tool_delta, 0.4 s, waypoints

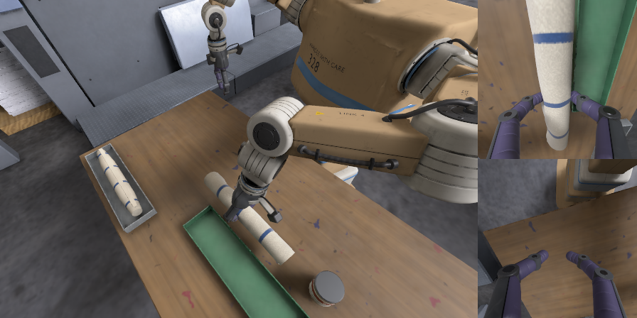R -85 454 716, 0 100 0, 39 0 -92, 28, tips 0 -23 146, 0 22 146. L -19 517 252, -19 98 7, -75 -10 -65, 38, tips 0 27 146, 0 -28 147. Base. Camera 596, -4 77 63, 100 6 0

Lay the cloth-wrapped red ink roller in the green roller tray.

R500500500500500500499t500500499i500500500 L563573496508500498485t500471488i500541480 B500500500
